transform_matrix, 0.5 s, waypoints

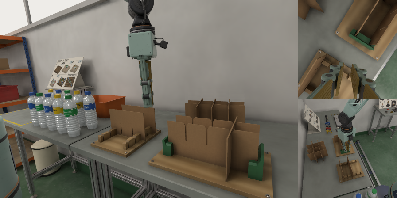R 469 -479 187, 0 -2 -100, -91 -42 0, 20. Camera -53 -844 325, 80 56 -20, 56 -83 -7
matrix: 0.417 -0.909 0.003 0.469 -0.909 -0.417 -0.016 -0.479 0.016 0.004 -1.000 0.187; gripper: 0.020

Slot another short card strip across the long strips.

matrix: 0.013 -1.000 -0.003 0.471 -1.000 -0.013 0.002 -0.354 -0.002 0.003 -1.000 0.171
